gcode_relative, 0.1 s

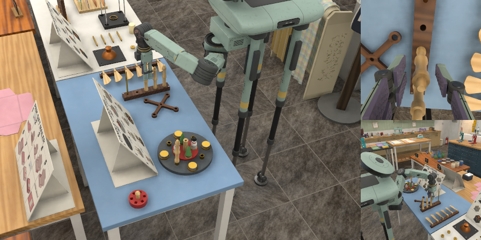R 592 -50 131, -1 0 -100, 8 -100 0, 42. Base. Camera 1093 1553 1430, -29 -66 -70, -93 38 2

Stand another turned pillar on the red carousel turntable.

G91 G1 X0.0 Y0.0 Z0.0 A0.0 B0.0 C0.0 S1.7
